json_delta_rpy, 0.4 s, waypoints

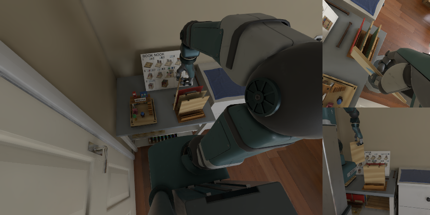R 415 19 1177, 17 57 -80, -24 -76 -60, 0, tips 20 59 116, 23 71 99, 5 74 105. Base. Head -10 61. Camera 5 162 1652, 48 -8 -87, -17 -99 0

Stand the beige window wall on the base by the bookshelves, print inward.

{"arm": {"position": {"x": 21.0, "y": 60.9, "z": 0.3}, "rotation": {"roll": 0.1, "pitch": 0.2, "yaw": 28.5}, "thumb": {"thumb_x": 1.7, "thumb_y": 9.7, "thumb_z": -6.7}, "index": {"index_x": -0.1, "index_y": -1.2, "index_z": 0.3}, "middle": {"middle_x": 0.0, "middle_y": -1.6, "middle_z": 0.0}}, "head": {"pan": 0.1, "tilt": 0.0}}
